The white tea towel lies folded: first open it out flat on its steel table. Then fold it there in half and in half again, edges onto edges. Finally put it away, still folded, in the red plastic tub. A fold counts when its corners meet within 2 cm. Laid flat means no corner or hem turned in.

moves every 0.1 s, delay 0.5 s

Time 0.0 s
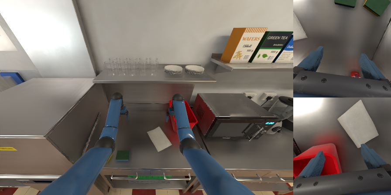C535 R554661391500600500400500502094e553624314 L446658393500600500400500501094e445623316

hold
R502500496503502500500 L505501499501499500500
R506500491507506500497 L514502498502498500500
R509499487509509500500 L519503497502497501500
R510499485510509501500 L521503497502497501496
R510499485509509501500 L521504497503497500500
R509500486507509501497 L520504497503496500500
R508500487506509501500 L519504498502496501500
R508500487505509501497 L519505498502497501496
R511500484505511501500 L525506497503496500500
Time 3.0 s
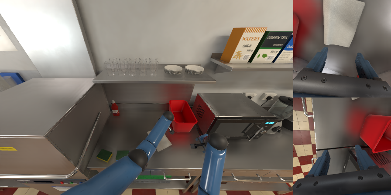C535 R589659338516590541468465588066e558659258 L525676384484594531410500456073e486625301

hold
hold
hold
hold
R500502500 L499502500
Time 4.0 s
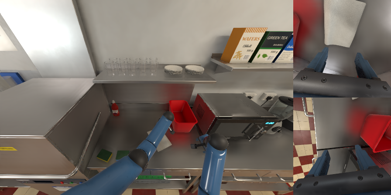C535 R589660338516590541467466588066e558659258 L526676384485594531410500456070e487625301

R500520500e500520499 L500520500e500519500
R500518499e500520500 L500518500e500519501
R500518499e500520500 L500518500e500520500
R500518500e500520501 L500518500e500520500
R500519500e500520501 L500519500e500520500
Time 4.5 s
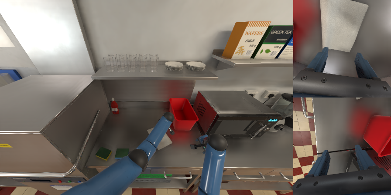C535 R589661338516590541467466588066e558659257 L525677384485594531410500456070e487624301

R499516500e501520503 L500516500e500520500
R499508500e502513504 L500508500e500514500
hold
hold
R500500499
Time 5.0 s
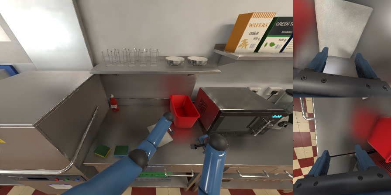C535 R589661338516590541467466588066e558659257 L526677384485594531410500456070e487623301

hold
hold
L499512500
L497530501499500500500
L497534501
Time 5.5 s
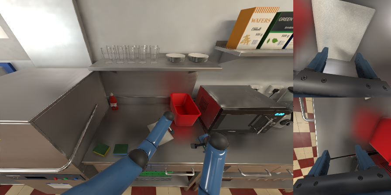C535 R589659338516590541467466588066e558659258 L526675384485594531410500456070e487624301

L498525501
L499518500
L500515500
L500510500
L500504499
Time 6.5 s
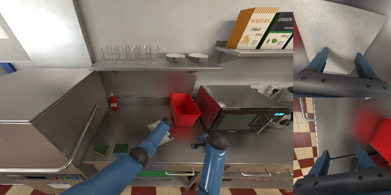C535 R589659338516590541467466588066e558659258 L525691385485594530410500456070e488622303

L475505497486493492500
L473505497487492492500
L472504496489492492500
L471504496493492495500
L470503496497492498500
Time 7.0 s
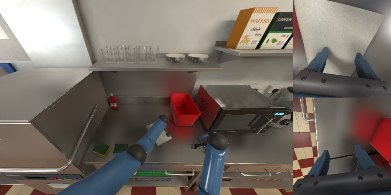C535 R589659338516590541467466588066e558659258 L520692384489598519412500452070e485621306

L469503495499491500500
L470503495500491500500
L470503496500491500500
L469503496500491500500
L469503496500492500500
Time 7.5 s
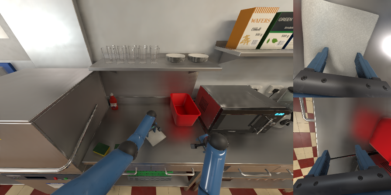C535 R589659338516590541467466588066e558659258 L506692383500600500421500439070e475622311

L470503496500492500500
L470503496500491500500
L469503496500491500500
L469503496500491500500
L470503496500491500500
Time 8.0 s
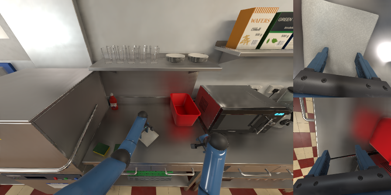C535 R589659338516590541467466588066e558659258 L489692381500600500432500427070e465632306

L470503495500492500500
L471503496500492500500
L482503497
L493503498
hold
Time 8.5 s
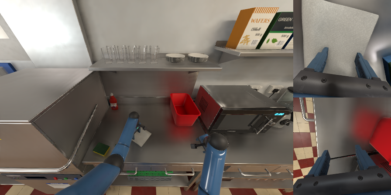C535 R589659338516590541467466588066e558659258 L473692379500600500445500416070e457638302

hold
L498492498
L495481496
L485478489
L477482482
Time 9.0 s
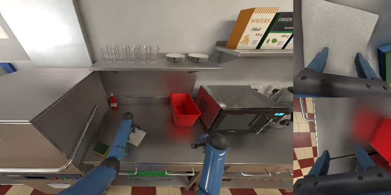C535 R589659338516590541467466588066e558659258 L464692378500600500453500412070e452641300

L484490487
L495497495
hold
hold
hold
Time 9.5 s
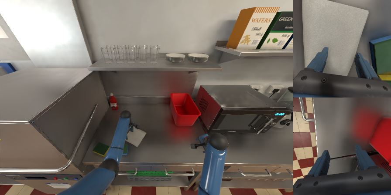C535 R589659338516590541467466588066e558659258 L460685374500600500453500412070e451642297

hold
L503511500500501500500
L506521501500502500500
L505521501
L502515501
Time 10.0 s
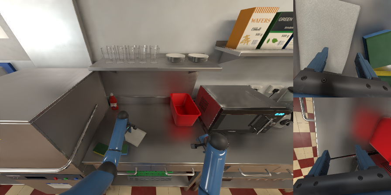C535 R589659338516590541467466588066e558659258 L457684372500600500453500412070e449644295

L500508500
L500502500500500500488
L501500502
L502500504500500500477
L503500505
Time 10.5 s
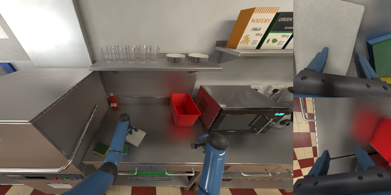C535 R589659338516590541467466588066e558659258 L459691373500600499451500413070e450645295

L503500506500500500490
L503500506500500500490
L503500505500500500490
L503500504
L502500504500500500490
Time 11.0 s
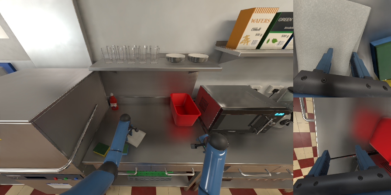C535 R589659338516590541467466588066e558659258 L460693374500600500451500413047e450644295

L502500504500500500490
L502500504500500500493
L502500504
L502500503500500500494
L503500503500500500494
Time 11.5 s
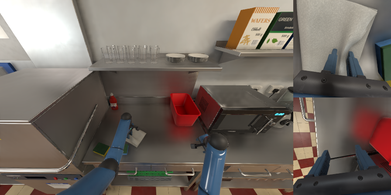C535 R589659338516590541467466588066e558659258 L461693377500600500451500413020e451642298

L502500504
hold
hold
hold
L502491503
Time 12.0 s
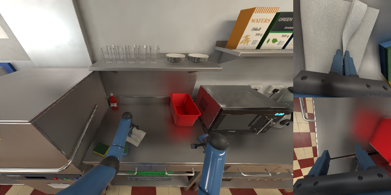C535 R589659338516590541467466588066e558659258 L462693379500600500451500413008e452640300

L504481506
L504476507
L504479506
L502487504
hold
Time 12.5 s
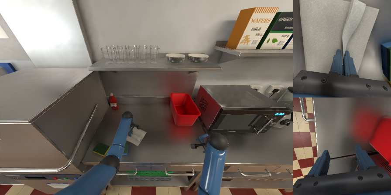C535 R589659338516590541467466588066e558659258 L463692380500600500451500413008e452639301

hold
hold
hold
hold
L507487512
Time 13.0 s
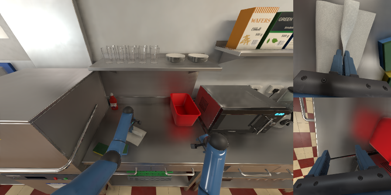C535 R589659338516590541467466588066e558659258 L465683383500600500451500413008e453636305

L514475525
L518475532
L520483534
L521492536504500499500
L519502535508500498500
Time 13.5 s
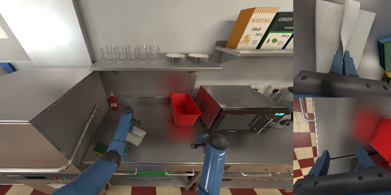C535 R589659338516590541467466588066e558659258 L465682383500600499451500413008e453636305

L514509526509500498500
L510511518510500498500
L508513514511500498500
L507514513511500498500
L506516511509500498500
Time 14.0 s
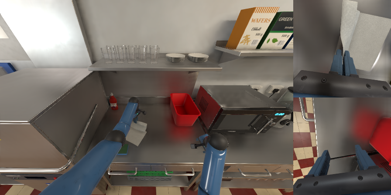C535 R589660338516590541467466588066e558659258 L475674402501600503451503413008e459614320

L505516509508500498500
L503515505506500498500
L502513503505500499500
L501512503506500499500
L501510502507500498509
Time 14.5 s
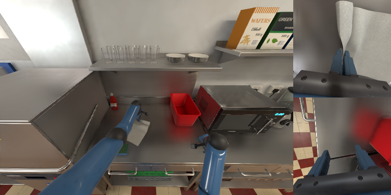C535 R589659338516590541467466588066e558659258 L481680411504598521451521415008e461611322

L501506501
hold
L500501501501500500500
hold
hold
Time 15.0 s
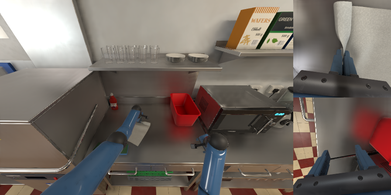C535 R589659338516590541467466588066e558659258 L482688414507595532452531418008e461616319

hold
hold
hold
hold
hold
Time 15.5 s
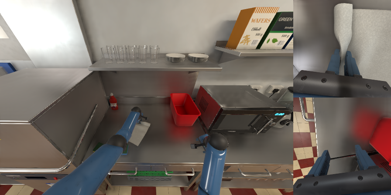C535 R589659338516590541467466588066e558659258 L482689414508593535452534419017e460619317

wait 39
L500500500500500500511
hold
hold
hold
hold
L500499500
hold
L501499501
hold
hold
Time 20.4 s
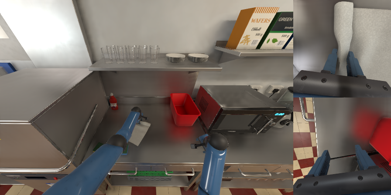C535 R589659338516590541467466588066e558659258 L482689414508593535452534419028e461619317

L501500501501500500500
L504500507505500498500
L507500512510500497500
L508499514513500497500
L508498515514500497500
L508499515514500497500
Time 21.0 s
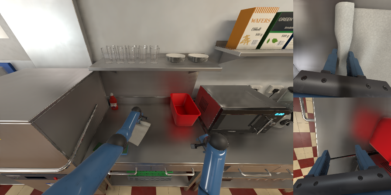C535 R589659338516590541467466588066e558659258 L482689415508593535452534419028e461618318

L508497513512500497500
L502486505507501499500
L496474498503504501505
L491480494500509504500
L488491494499514507508
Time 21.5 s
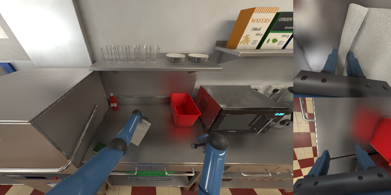C535 R589659338516590541467466588066e558659258 L486689422513584553455553428028e461623315

L487497496499516508500
L487498496499516508504
L488498495499516508500
L487498495499516508504
L487498495499516508500
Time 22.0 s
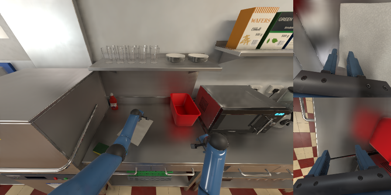C535 R589659338516590541467466588066e558659258 L485681423516579559447557438035e459629310

L488497495499517508504
L488497496499516508500
L488498496499516508504
L487498495499516508500
L487498495499516508503
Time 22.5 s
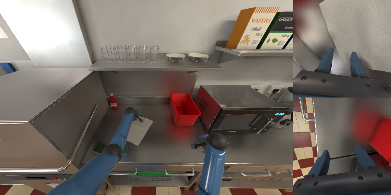C535 R589659338516590541467466588066e558659258 L478680420521583552422546458044e454630310

L488498495499516508500
L487498495499516508504
L487497495499516508500
L488497496499516508504
L488498496499516508500
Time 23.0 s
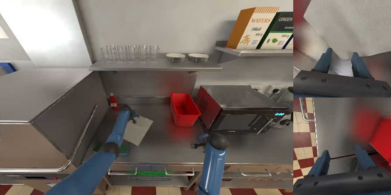C535 R589659338516590541467466588066e558659258 L471679418523587543407532485055e451628312

L487498495499516508504
L487498495499516508500
L488497495499516509503
L488497495499516509500
L489498496499515507500
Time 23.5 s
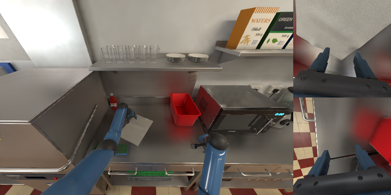C535 R589659338516590541467466588066e558659258 L464678415521591535403517515063e448625315

L493499497500509504500
hold
hold
hold
L500513499499499501500
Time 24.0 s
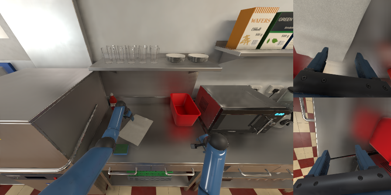C535 R589659338516590541467466588066e558659258 L457677413516595527411502545070e446623317

L499526498498499501500
L499529498498500501500
L499526498498500501500
L499520499
L500514499
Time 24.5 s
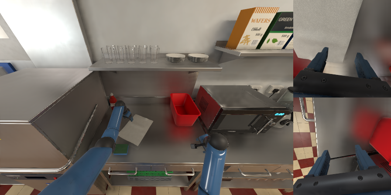C535 R589659338516590541467466588066e558659258 L456677412515595527413500549070e445623317

L500507500
L500502499500500500488
L502500498
L505500497500500500477
L506500497
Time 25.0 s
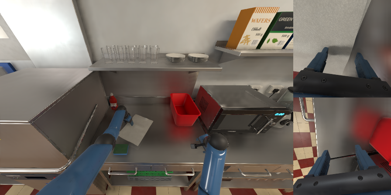C535 R589659338516590541467466588066e558659258 L456691411514596523413501549070e446619319

L506500497500500500475
L506500497
L506500497500500500490
L505500497
L504500497500500500490
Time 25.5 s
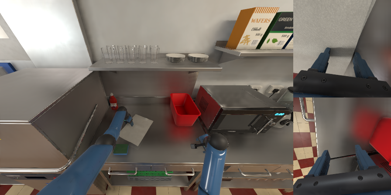C535 R589659338516590541467466588066e558659258 L457692410514596523413501549053e446620319

L504500498500500500490
L504500498500500500493
L504500497
L504500497500500500495
L505500498
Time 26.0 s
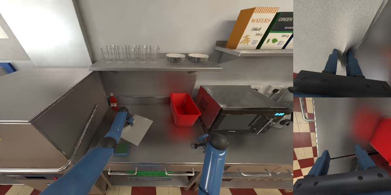C535 R589659338516590541467466588066e558659258 L460692409514596523413501548018e448623317

L504500498
hold
L501500499
hold
hold
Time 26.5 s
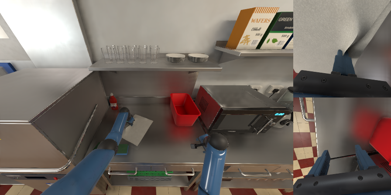C535 R589659338516590541467466588066e558659258 L462692408514596523413501548002e449625315

hold
L501489500
L502479499
L502475499
L501477499
L501485499
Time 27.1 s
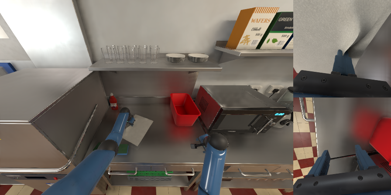C535 R589659338516590541467466588066e558659258 L463692407514596523413501548002e449626314

hold
hold
hold
hold
hold
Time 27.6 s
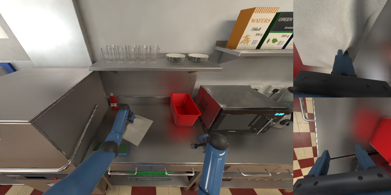C535 R589659338516590541467466588066e558659258 L464682407514596524413501548002e450627313

L506487496
L514475493
L518472490
L521473488
L526473486
L531475484500500500500
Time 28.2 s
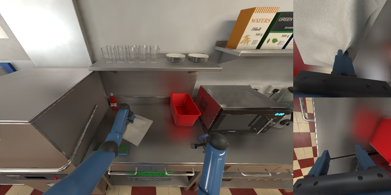C535 R589659338516590541467466588066e558659258 L464681407514596523413501548002e450627313

L534479482
L536484480
L538488479
L539493479
L539499479
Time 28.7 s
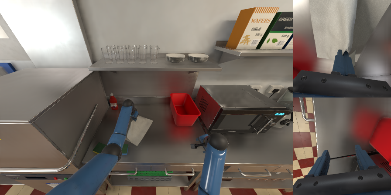C535 R589659338516590541467466588066e558659258 L475667401514596524412500548002e455630310

L539503478
L538508479
L537513479
L535519480
L533523482
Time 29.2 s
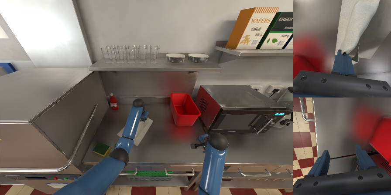C535 R589659338516590541467466588066e558659258 L495659390513596524412500548002e464632306

L530528483
L526532485
L521533488
L516533491
L511530494
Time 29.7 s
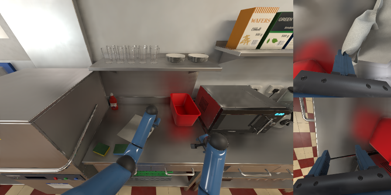C535 R589659338516590541467466588066e558659258 L516664378513596524412500548002e473636298

L507525496500500500512
L504514497
L502504498500500500526
hold
hold
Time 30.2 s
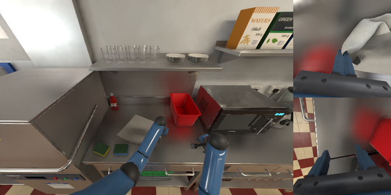C535 R589659338516590541467466588066e558659258 L529682371513596524412500548002e477639292

L501499500
hold
L501500499
L502500498
L510500494
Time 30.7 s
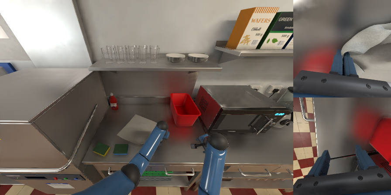C535 R589659338516590541467466588066e558659258 L532689369513596523412500548014e478639291

L517500490
L521500489
L521500489
L521500488
L518498489
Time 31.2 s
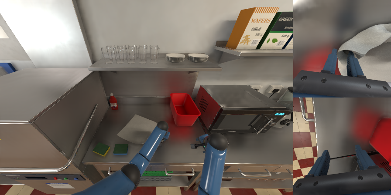C535 R589659338516590541467466588066e558659258 L532689369513596523412500548028e478639290

L509487495
L498475502500500499517
L487472507
L480476510500500500537
L476480513
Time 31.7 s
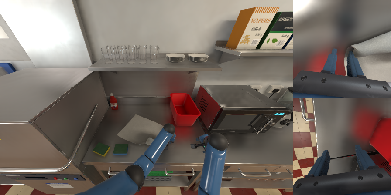C535 R589659338516590541467466588066e558659258 L543689363513596524412500548028e484638289

L476483514
L484490509
hold
hold
L501499499
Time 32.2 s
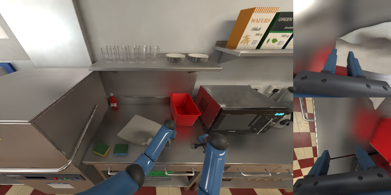C535 R589659338516590541467466588066e558659258 L541678365514596524412500548031e483637290

hold
hold
hold
R489502505499501501500 L486500501497493500500
R479504510498502502500 L473499502495486501500
